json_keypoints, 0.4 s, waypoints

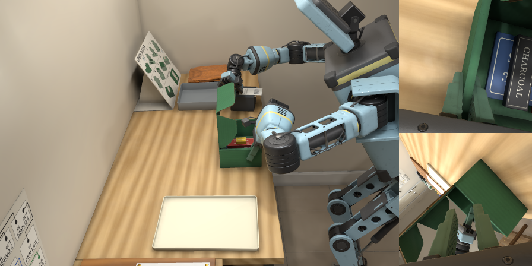R 586 -133 121, 0 89 -46, -46 -40 -79, 22. L 458 173 49, 43 8 -90, 17 -98 0, 9. Base. Camera 266 1580 970, 23 -84 -50, -97 -22 -7
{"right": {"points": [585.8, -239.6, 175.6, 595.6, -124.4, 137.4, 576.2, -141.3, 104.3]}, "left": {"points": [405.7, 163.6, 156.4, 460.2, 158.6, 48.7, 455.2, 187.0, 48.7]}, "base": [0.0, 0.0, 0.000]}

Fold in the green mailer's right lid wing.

{"right": {"points": [622.4, -235.8, 139.4, 653.3, -118.5, 127.7, 623.4, -121.1, 98.4]}, "left": {"points": [405.7, 163.4, 151.4, 459.5, 163.0, 43.7, 455.9, 182.7, 43.7]}, "base": [0.2, -0.1, 0.000]}
